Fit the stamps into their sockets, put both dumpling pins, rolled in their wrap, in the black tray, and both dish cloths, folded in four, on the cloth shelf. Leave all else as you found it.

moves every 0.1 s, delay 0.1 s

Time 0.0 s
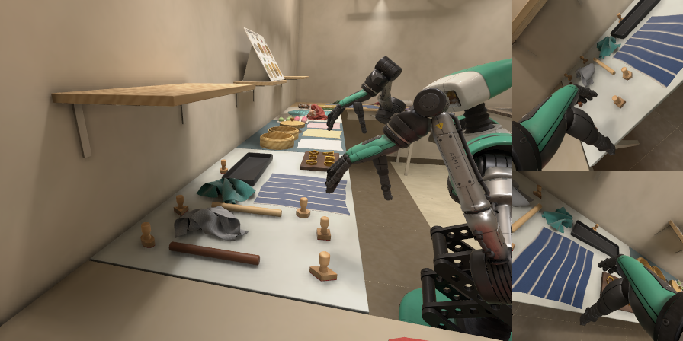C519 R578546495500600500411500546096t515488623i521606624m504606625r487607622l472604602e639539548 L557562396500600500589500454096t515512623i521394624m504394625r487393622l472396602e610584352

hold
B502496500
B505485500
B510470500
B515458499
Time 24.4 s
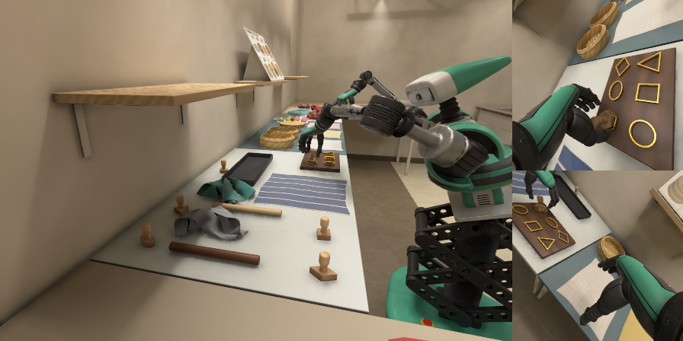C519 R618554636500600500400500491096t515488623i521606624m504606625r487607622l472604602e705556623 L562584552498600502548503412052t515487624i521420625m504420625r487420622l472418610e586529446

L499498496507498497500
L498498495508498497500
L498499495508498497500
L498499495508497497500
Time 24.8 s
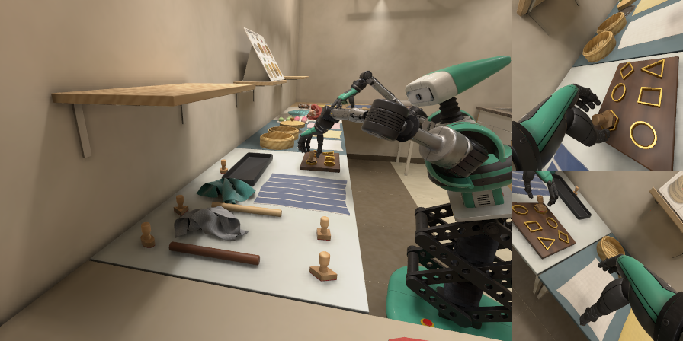C519 R618554636500600500400500491096t515488623i521606624m504606625r487607622l472604602e705556623 L561583551502599513551510415052t515487624i521420625m504420625r487420622l472418610e586531440

L498499496508498497500e499510486
L499498497507498497500e499510487
L499499497505498498500
L500499499503499499500
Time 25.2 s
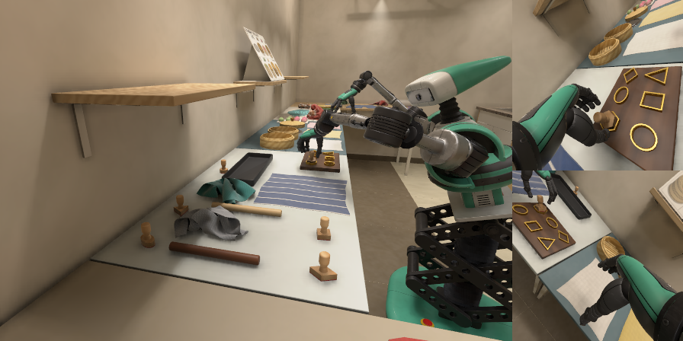C519 R618554636500600500400500491096t515488623i521606624m504606625r487607622l472604602e705556623 L561583550505597524555517418052t515487624i521420625m504420625r487420622l472418610e585534434

L499500499502500499500
hold
L500499500
hold
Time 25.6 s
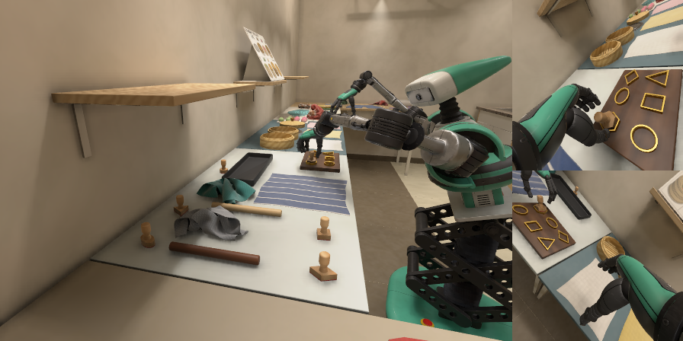C519 R618554636500600500400500491096t515488623i521606624m504606625r487607622l472604602e705556623 L560583549506596527555519419052t515487624i521420625m504420625r487420622l472418610e586535433

hold
Lt500496500i500503500m500502500r500503500l500502500
Lt500494500i500505500m500505500r500505500l500504500
Lr500505500
Lt500496500i500505500m500505500r500505500l500504500
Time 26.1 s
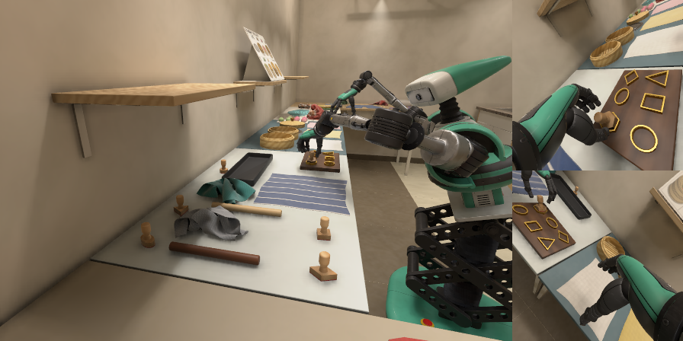C519 R618554636500600500400500491096t515488623i521606624m504606625r487607622l472604602e705556623 L561582550506596526555519419045t515483624i521423625m504423625r487423622l472420610e586535433

Lt500496500i500505500m500504500r500505500l500504500
Lm500504500r500505500l501504500
Lt500496500i500504500m500504500r500505500l501504500
Lt500496500i500505500m500504500r500505500l500504500
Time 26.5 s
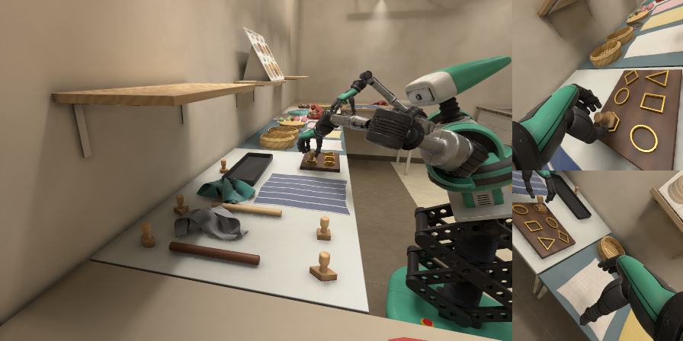C519 R618554636500600500400500491096t515488623i521606624m504606625r487607622l472604602e705556623 L561582550506596526555519419036t515479624i521428625m504428625r488429622l472425610e586535433

Lt500496500m500504500r500505500l500504500
Lt500496500i500505500m500504500r500505500l500504500
Lt500496500i500505500m500504500r500505500l500505500
Lt500496500m500504500r500505500l500505500
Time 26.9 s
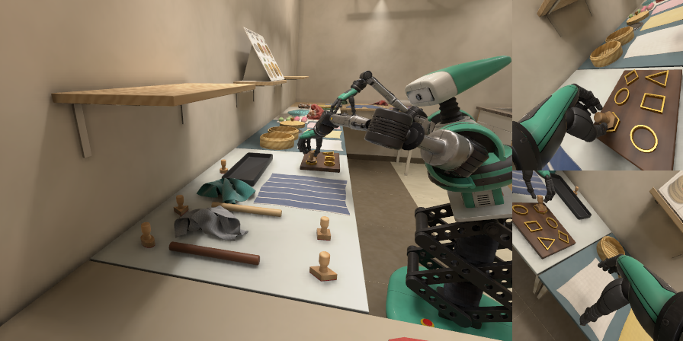C519 R618554636500600500400500491096t515488623i521606624m504606625r487607622l472604602e705556623 L561582550506596526555519419026t515474624i521434625m504433625r488435622l473430610e586535433

Lt500496500i500505500m500504500r500505500l500506500
Lt500496500i500505500m500504500r500505500l500506500
Lt500496500i500505500m500504500r500505500l500506500
Lt499496500i500505500m500504500r500505500l500506500
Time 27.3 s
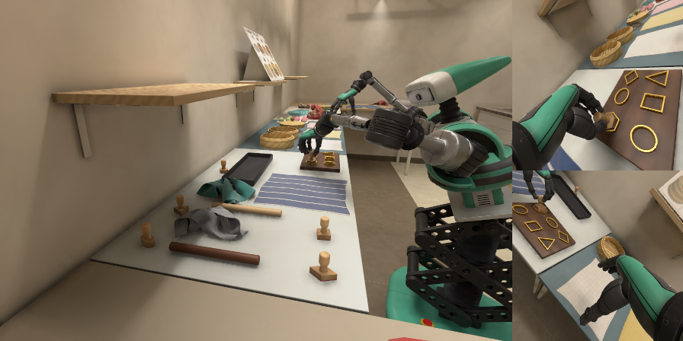C519 R618554636500600500400500491096t515488623i521606624m504606625r487607622l472604602e705556623 L561582550506596526555519419017t516470624i521440626m504437625r488441622l472437610e586535433

Lt500499500i500501500m501500500r500503500
Lt500493498i500503499m500501499r500501500
Lt501488496i500505498m500502499
Lt501485495i500508497m500504498
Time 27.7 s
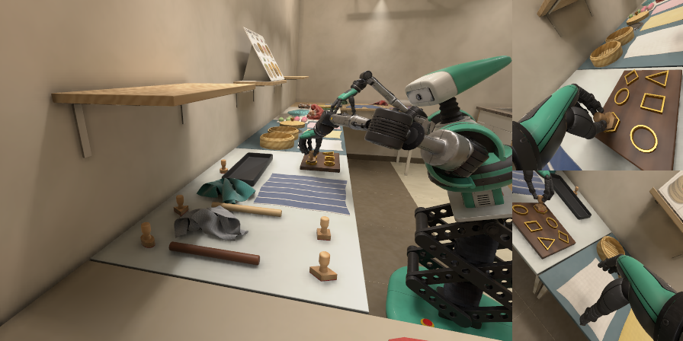C519 R618554636500600500400500491096t515488623i521606624m504606625r487607622l472604602e705556623 L561582550506596526555519419015t515469625i521441626m504438625r488445622l472442610e586535433

Lt501487496
Li499508498m501507498r500501500l500501500
Li499507498
L500498499
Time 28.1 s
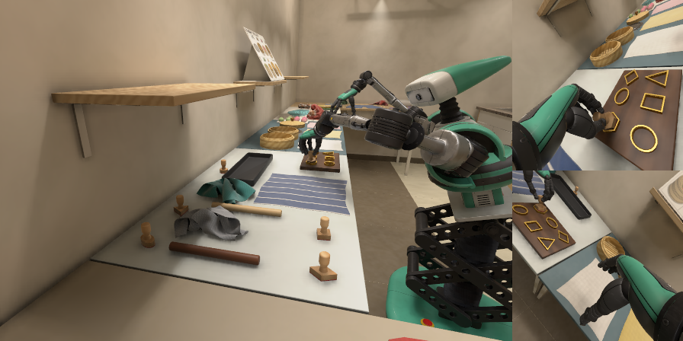C519 R618554636500600500400500491096t515488623i521606624m504606625r487607622l472604602e705556623 L561582550506596526555519419012t516466624i522443625m504437626r487445622l472443610e586535433

L500496499m500507497
L501495499
L501494500498500501500
L501495501496501501500
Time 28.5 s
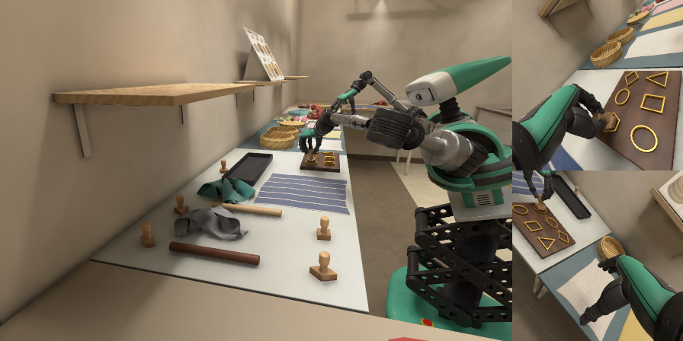C519 R618554636500600500400500491096t515488623i521606624m504606625r487607622l472604602e705556623 L561581549506596526555519419011t516467624i521443625m504438626r487445622l472443610e586535433

L501497503493502502500
L501498505490503503500
L502499506489503503500
L502499506489503503500
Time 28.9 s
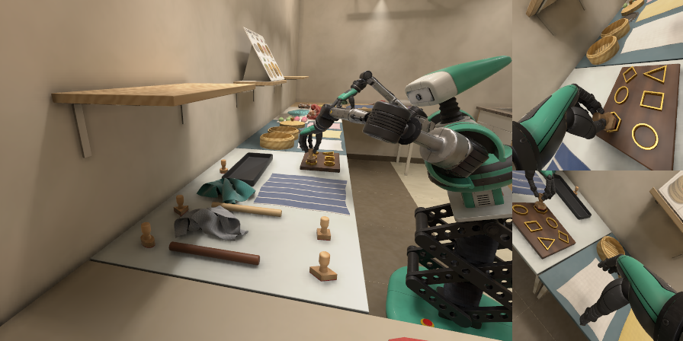C519 R618554636500600500400500491096t515488623i521606624m504606625r487607622l472604602e705556623 L561580550503599514552510415011t516467624i521443625m504438625r487446622l472443610e586532438

L502499505491502502500
L502499504493502502500
L501499503495501502500
L501499502497501501500
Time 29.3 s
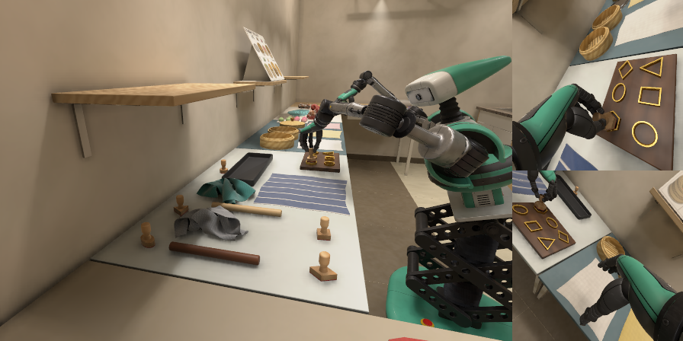C519 R618554636500600500400500491096t515488623i521606624m504606625r487607622l472604602e705556623 L561580552500600501549501413011t516467624i521443625m504438625r487446622l472443610e586529445

hold
hold
L501500500500500501500
hold
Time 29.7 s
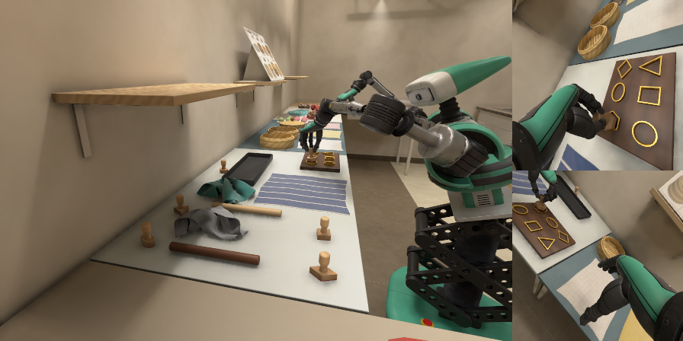C519 R618554636500600500400500491096t515488623i521606624m504606625r487607622l472604602e705556623 L561580552500600500548500412011t516467624i521443625m504438625r487446622l472443610e586528447

L502500500501501503500
L503500500502501504500
L503501500501501503500
L502503500501501503500
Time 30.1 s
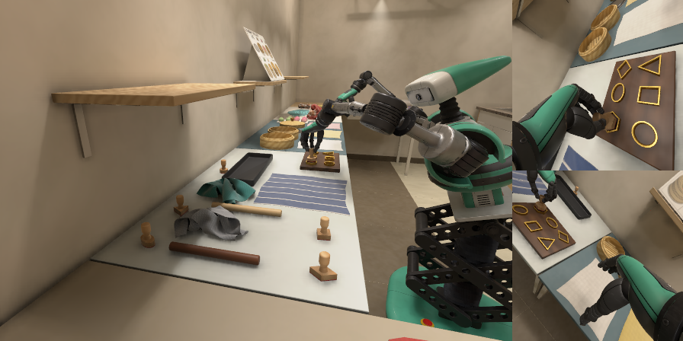C519 R618554636500600500400500491096t515488623i521606624m504606625r487607622l472604602e705556623 L562580553496600501547503412010t516466624i521445625m504438625r487446622l472443610e587527446

L501504500t499492498m501508497r500501500l500501500
L501505500t500496499m500500501
L500505500t500501501i500500501m500498502l500502500
L500505500t499503503m500500503r500503500l500503500
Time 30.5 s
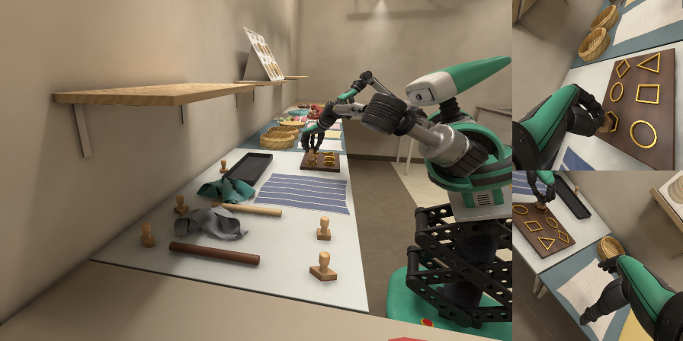C519 R618554636500600500400500491096t515488623i521606624m504606625r487607622l472604602e705556623 L563582553493600502546505412000t516458622i521447624m504444623r487446622l472444610e587527446

L500504500t499502502i500502501m500503501
Lt499500501i500503500m500504500
Lt500496500m500505499
L500500499t500497499i500501499m500501499
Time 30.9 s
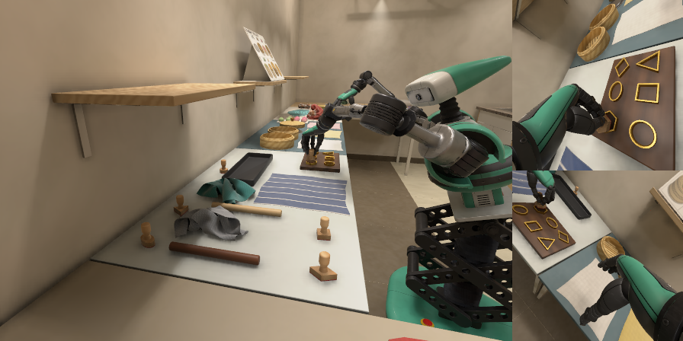C519 R618554636500600500400500491096t515488623i521606624m504606625r487607622l472604602e705556623 L562584553493600502546505412000t515461624i521448625m504446625r487449622l472447610e586528446

Lt501491497i500504498m500502499
Lt501486495i499508497m500503499
Li499507497m500502499
Lt501499499i500498500m500494501r499492501l499493501
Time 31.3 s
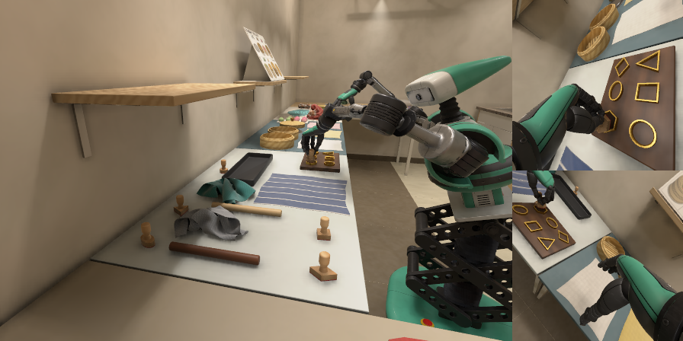C519 R618554636500600500400500491096t515488623i521606624m504606625r487607622l472604602e705556623 L562584553493600502546505412000t515457623i521448625m504449624r487449622l472447610e586528446

Lt501518502i500487501m500484502r499481501l498481502
Lt500532502i501471501m500474502r500471500l500471500
Lt500530501i500474500m500480500r501478499
Li500482499m500485499r501488499
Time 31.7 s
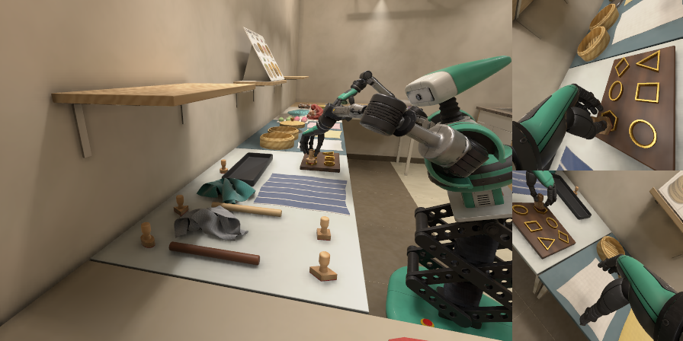C519 R618554636500600500400500491096t515488623i521606624m504606625r487607622l472604602e705556623 L562584553493600502547505412033t515477625i521429627m504429626r487427623l471424611e586528446

Lm500491499r500494499l501494499
Lr500496500
hold
Lt500501500
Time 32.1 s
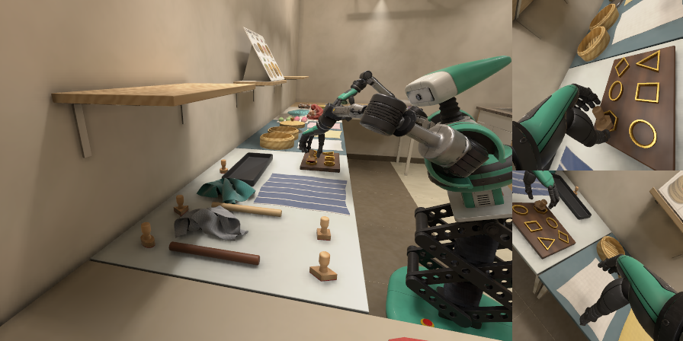C519 R618554636500600500400500491096t515488623i521606624m504606625r487607622l472604602e705556623 L562584553493600502547505412057t515489624i521418625m504417625r487417622l472415610e586528446

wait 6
R499499498t500505501i500495501m500494500r500494500l500496502 L501497500
R498499496t500511501i500489501m500489500r500489500l500492504 L501495501
R495500491500501500500t500511501i500488501m500488500r500488500l500492504 L501490500
R492500488t500512500i500488500m500488500r500488500 L501484499
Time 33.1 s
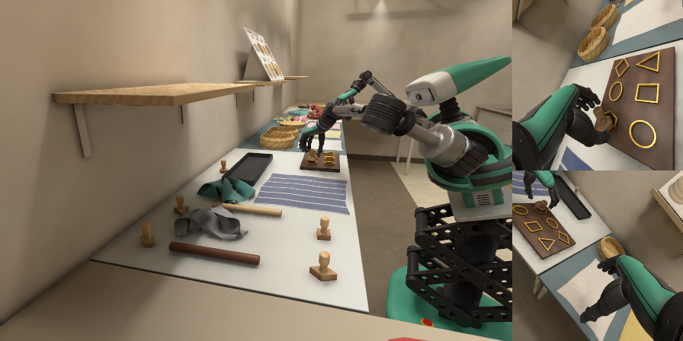C519 R617554635500600500400500491092t515493624i521600625m504601625r488601622l472600604e705556623 L563583553493600502547505412058t515490624i521417625m504417625r487417622l472415610e586527446

R489500484500501500500t500512500i500489500m500488500r500488500l501494503 L500477499
R485500481499502501500t500512500i500489500m500488500r500488500l501491503 L500474499
R481501478498502501500t500505500i500498500m500499500r500494500l500491502 L501476494
R478502474496502500500t501518499i500492500m500496500r500495500l500491501 L502481487500501500500
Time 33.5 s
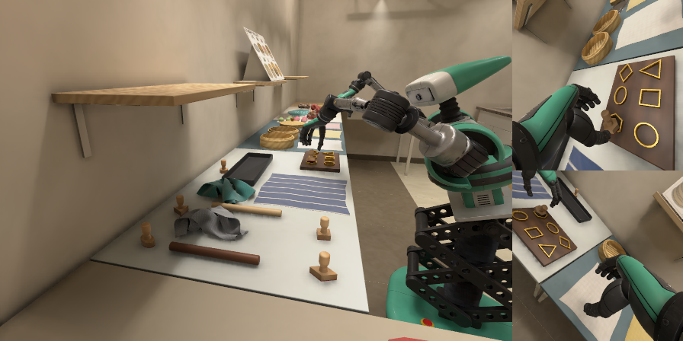C519 R612554628500600500400500493062t515508624i521585626m504585625r488586622l473592608e702556623 L563574552493600502547505412058t515490624i521417625m504417625r487417622l472415610e588525445

R475503469494502500500t500503500i500497500m500497500l500496500 L502486479500502499500e501503480
R473503466492502501500t500510499i500493499r500498500l500497500 L501492472499502499500e501507474
R472503466491503502500t499495500i500501500l500499500 L502496467499502499500
R473505466491503502500i500501500m500499500e481501497 L503497466499502498500
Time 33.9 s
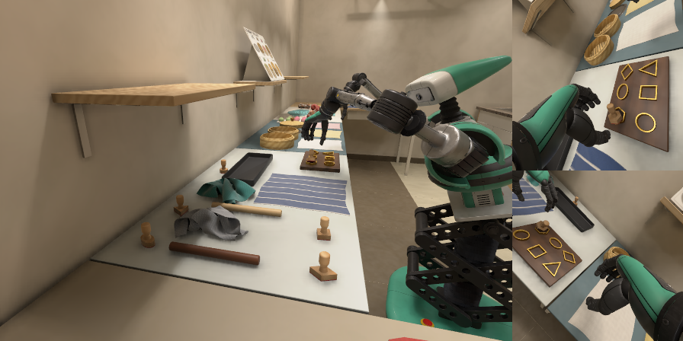C519 R602555615499600491400499496048t515517624i521579625m504582625r488581622l473583609e694557622 L563568544494600502545504411058t515490624i521417625m504417625r487417622l472415610e589525437

R473503466491502502500e481500496 L503495466499503498500
R473502466490502502500e478501495 L503494466499503499500
R472504466490503501500e479504495 L502495466499502499500
R472504466491503501500 L501495467499502498500
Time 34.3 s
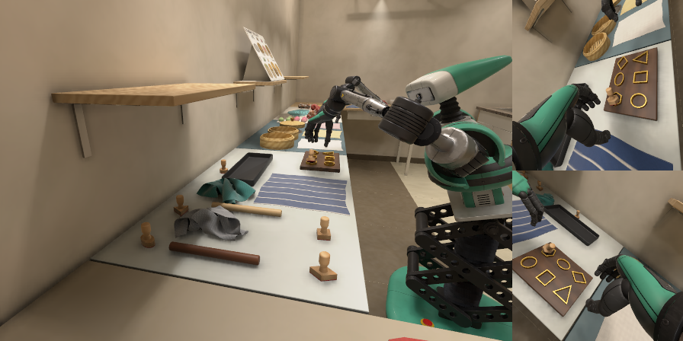C519 R590557600497597477400497500051t515514624i521580625m504581625r488581622l473583609e685558620 L565566529496600501541503409058t515490624i521417625m504417625r487417622l472415610e592529423

R472503466491502502500 L501496468499503498500
R473503466490502502500 L501494468
R474505466490503502500 L502494468499502499500
R474506466491503502500 L502494469499503498500
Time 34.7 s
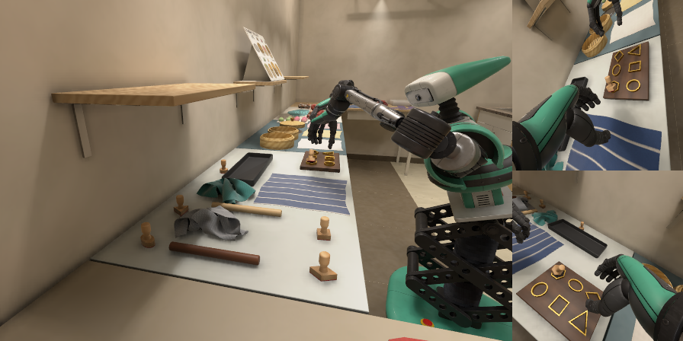C519 R577558584494593464400496504051t515514624i521580625m504581625r488581622l473583609e674560617 L565564515497600501538502408058t515490624i521417625m504417625r487417622l472415610e596534412

R475507468492502501500 L501495470
R478510472493502501500e485504491 L500496471499502499500
R484514475495502501500 L500497474
R491517479497501501500 L500497477
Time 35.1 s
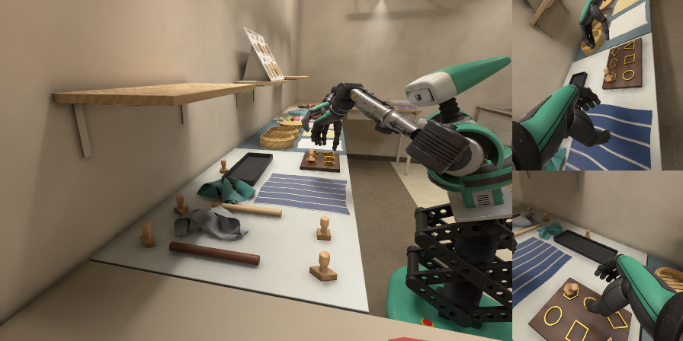C519 R566562570492588453400495508051t515514624i521580625m504581625r488581622l473583609e666562612 L566562501499600500535500406058t515490624i521417625m504417625r487417622l472415610e601540403

R495521483 L500498478
R496522487 L499498479
R497519489 L498498482
R498515491 L499499486
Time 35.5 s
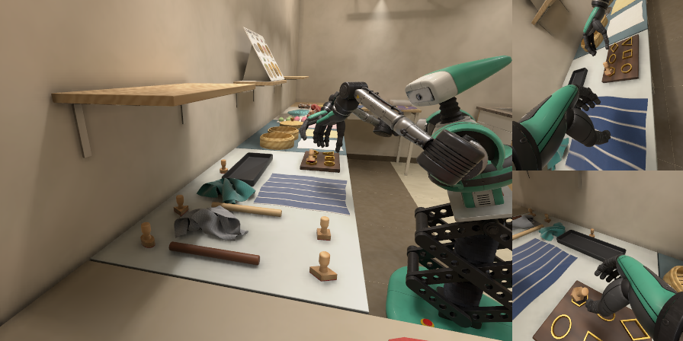C519 R563570562491586450401495509051t515514624i521580625m504581625r488581622l473583609e664566611 L566561492499600500535500406058t515490624i521417625m504417625r487417622l472415610e605544397

R499510494 L500500490
R499506496 L500501494
L500500498
hold
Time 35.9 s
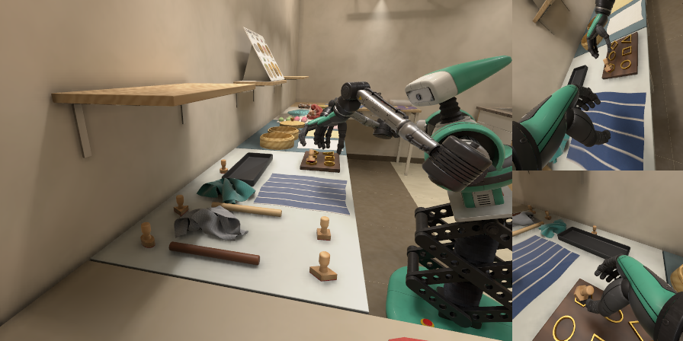C519 R562575559491586450401495509051t515514624i521580625m504581625r488581622l473583609e664569610 L565561487499600500535500406058t515490624i521417625m504417625r487417622l472415610e607547395

hold
hold
hold
R501499500
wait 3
R500501499
R500502498
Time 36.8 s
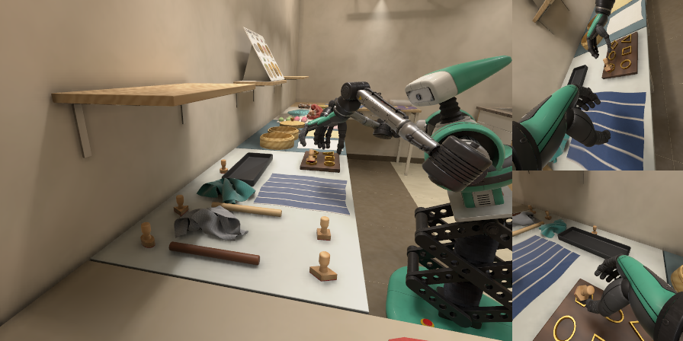C519 R562575559491586450401495509051t515514624i521580625m504581625r488581622l473583609e664569610 L565561487500600499535500406058t515490624i521417625m504417625r487417622l472415610e607547395

R499505497
R499508497
R499511496
R499511495
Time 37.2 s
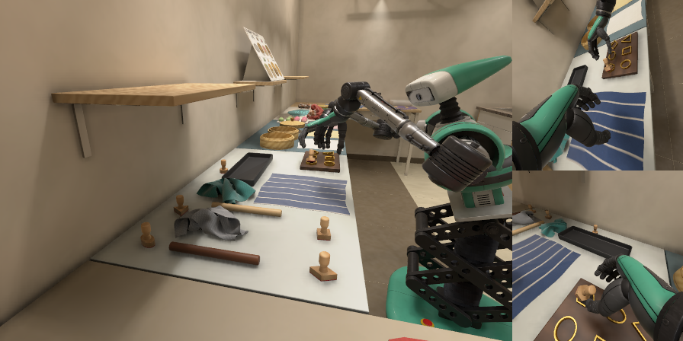C519 R562577558491586450401495509051t515514624i521580625m504581625r488581622l473583609e664570610 L565561487500600499535500406058t515490624i521417625m504417625r487417622l472415610e607547395

R500510495
R500508495
R500506496499501500500
R500504497
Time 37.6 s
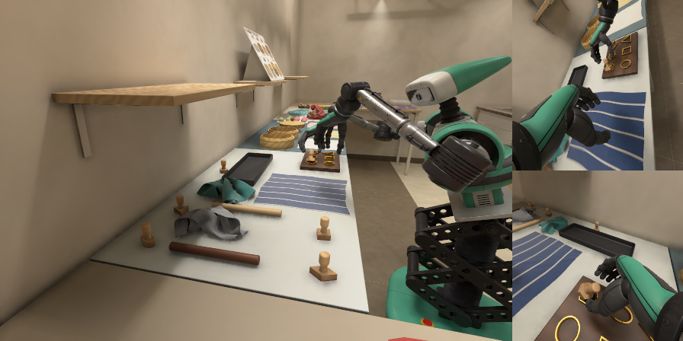C519 R562582556491586450401495509051t515514624i521580625m504581625r488581622l473583609e664572610 L565561487500600499535500406058t515490624i521417625m504417625r487417622l472415610e607547395

R500501499500500500500
hold
hold
R501500500
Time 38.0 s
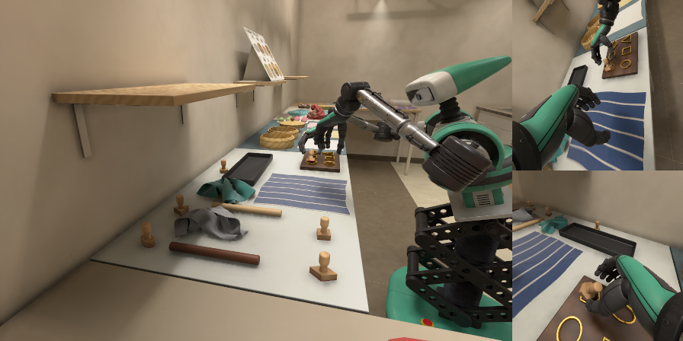C519 R561583555491586450401495510051t515514624i521580625m504581625r488581622l473583609e664572609 L565561487500600499535500406058t515490624i521417625m504417625r487417622l472415610e607547395

Rt500503500i500497500m500497500r500497500l500497500
Rt500508500i500492500m500491500r500492500l500492500
Rt500512500i500488500m500488500r500488500l500488500
Rt500511500i500488500m500488500r500488500l500488500
Rt500510500i500488500m500488500r500488500l500488500
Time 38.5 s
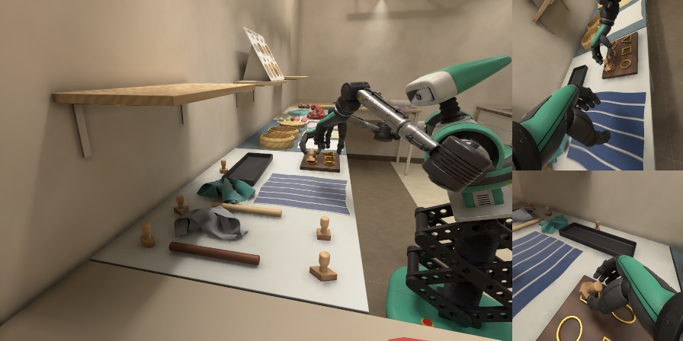C519 R562583555491586450401495510033t515522624i521571626m504571625r488572622l472573609e664572610 L565561487500600499535500406058t515490624i521417625m504417625r487417622l472415610e607547395

Rt500509500i500494500m500495500r500495500l500495500
Rt500503500i500495500m500495500r500495500l500496500
Rt500503500
Rt501504499i500496499m500498499r500493500l500494500
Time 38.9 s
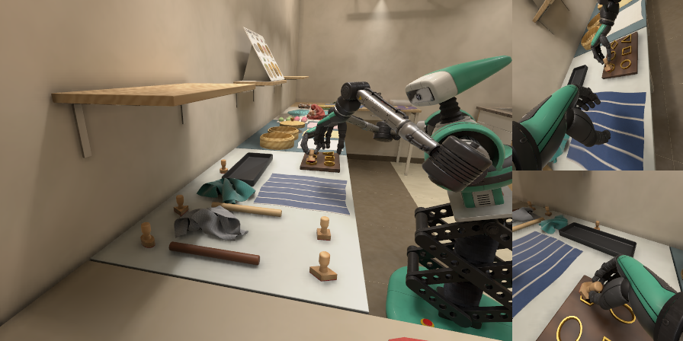C519 R562583555491586450401495510017t515530624i521562626m504563626r488563622l472565609e664572610 L565561487500600499535500406058t515490624i521417625m504417625r487417622l472415610e607547395

Rt502513496i500492497m500497498
Rt502518494i499490497m500496498
Rt501511496i500494498
Rt501510497i499494498m500495498r500498500l500498500
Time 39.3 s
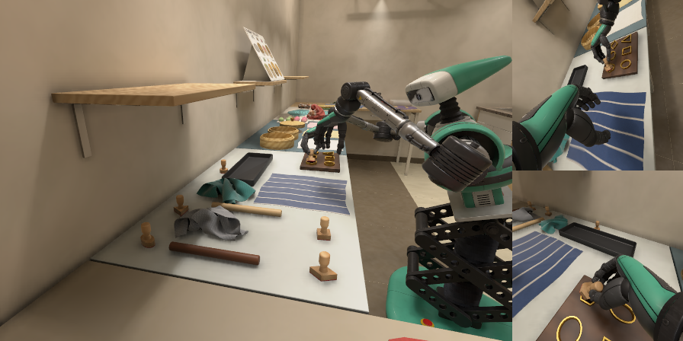C519 R562583555491586450401495510013t515533624i521561625m504562625r488557622l472559609e664572610 L565561487500600499535500406058t515490624i521417625m504417625r487417622l472415610e607547395

Rt500508498
hold
Rm501495499
R500499500i500495499m501496499
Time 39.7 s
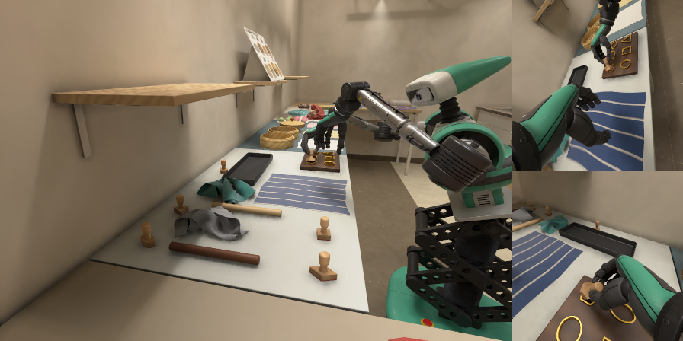C519 R562583555491586450401495510014t515532624i521560625m504562625r488555622l472558609e664572610 L565561487500600499535500406058t515490624i521417625m504417625r487417622l472415610e607547395

R500498500t500508498
R501496500
R501495500t500506498i500496499
R501494501t500505499i500497499m500497499
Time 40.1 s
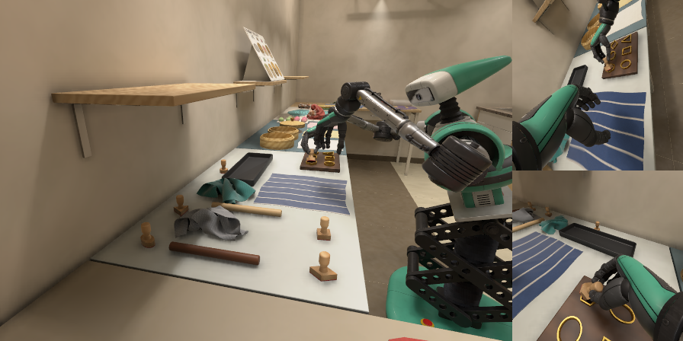C519 R562582555491586450401495510014t515532624i521560625m504562625r488555622l472558609e664572610 L565561487500600499535500406058t515490624i521417625m504417625r487417622l472415610e607547395

R501493500501499500500e499493501
R501494499505498500500t500504499i499498499
R500496498508497500500
R499498496510495500500
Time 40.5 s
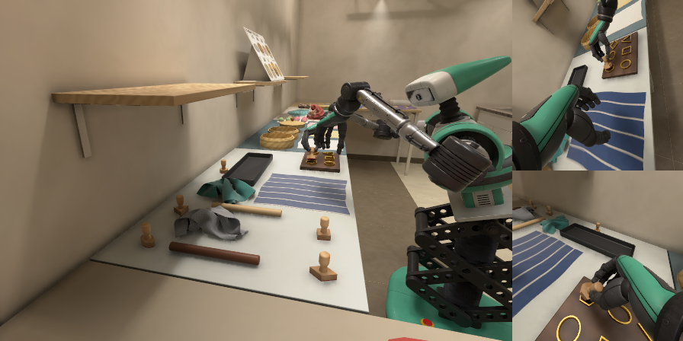C519 R562580555492588454400495508015t515531624i521560625m504562625r488555622l472558609e663570610 L565561487500600499535500406058t515490624i521417625m504417625r487417622l472415610e607547395

R499499495512495500500
R500499495513495499500
R500498495513494499500t500506498
R500499495513494500500
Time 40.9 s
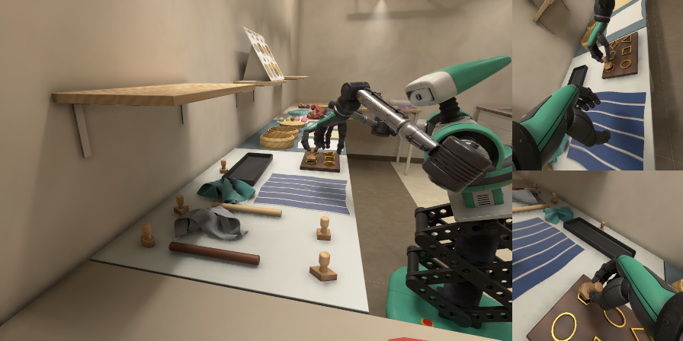C519 R562580554495595470400495499015t515531624i521560625m504562625r488555622l472558609e659566608 L565561487500600499535500406058t515490624i521417625m504417625r487417622l472415610e607547395

R500500494513494500500
R500499494512495500500t501507498i500496499
R500500495511495499500t501508498m500496499
R500500496510496500500i500495499
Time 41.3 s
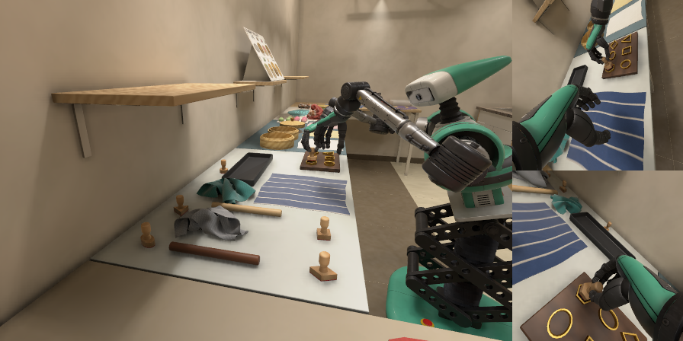C519 R562580552497599488401496489014t515531624i521560625m504562625r488555622l472558609e655562605 L565561487500600499535500406058t515490624i521417625m504417625r487417622l472415610e607547395

R500500497508497500500
R501499497505497500500
R500498498503498500500t500507499i500496499
R500499499t500506499i500497499
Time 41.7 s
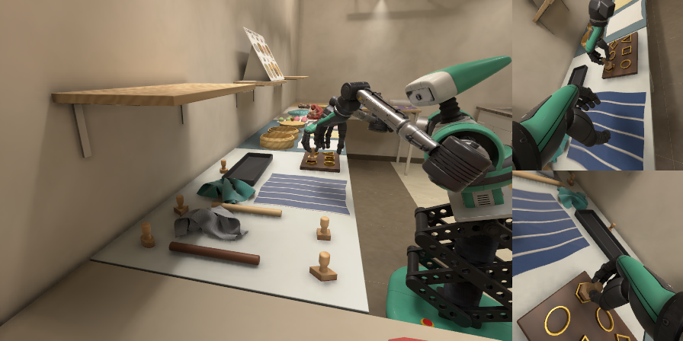C519 R562580551498600498401498484014t515532624i521560625m504562626r488555622l472558609e653559603 L565561487500600499535500406058t515490624i521417625m504417625r487417622l472415610e607547395

hold
Rt500504499i499498499m501497499
Rt500503499i499499499
Rm500498499
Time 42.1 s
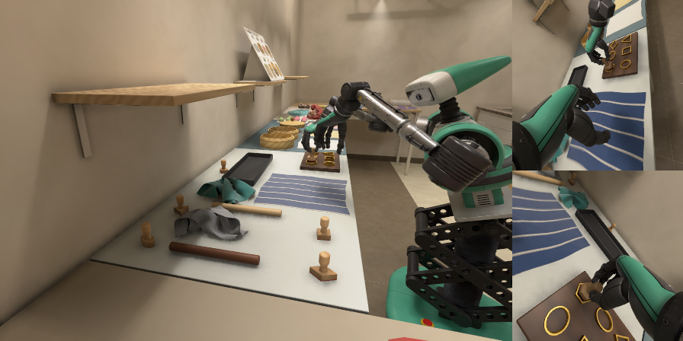C519 R562580551498600499401498484015t515531624i521560625m504562626r488555622l472558609e653559602 L565561487500600499535500406058t515490624i521417625m504417625r487417622l472415610e607547395

R501500500i500499500m500498499
Rt500504499
R501501500t500506499i500497500m500497499
R500503500i500497499
